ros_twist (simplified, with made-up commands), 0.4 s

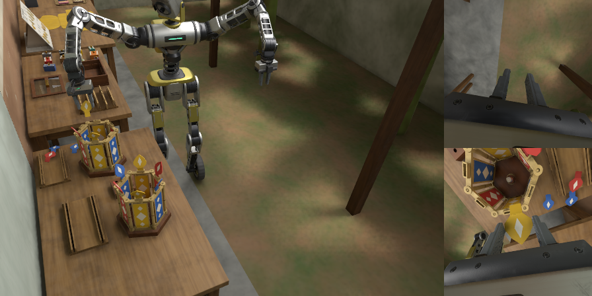R 385 -513 307, 2 9 -100, -14 -99 -9, 53. L 452 393 340, 1 0 -100, -7 100 0, 30. Base. Camera 1920 -434 1233, -72 30 -63, 34 94 5

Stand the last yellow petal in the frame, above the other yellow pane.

right_twist: {linear: {x: 0.014, y: 0.028, z: -0.012}, angular: {x: 0.01, y: 0.53, z: 0.02}}
right_gripper: {position: 0.048}
left_twist: {linear: {x: 0.000, y: 0.000, z: 0.000}, angular: {x: 0.00, y: 0.00, z: 0.00}}
left_gripper: {position: 0.030}
cmd_vel: {linear: {x: 0.000, y: 0.000}, angular: {z: 0.000}}
